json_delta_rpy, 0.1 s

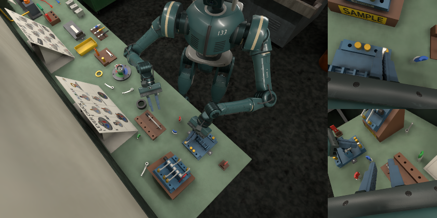R 500 -160 155, 67 47 -57, 57 -82 0, 24. L 577 47 52, 59 -33 -74, -49 -87 0, 4. Base. Camera 888 92 1062, -39 -21 -90, -33 94 -7

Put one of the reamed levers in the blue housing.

{"right": {"position": {"x": 9.1, "y": 1.1, "z": -3.0}, "grip": 0.31}, "left": {"grip": 0.00}}
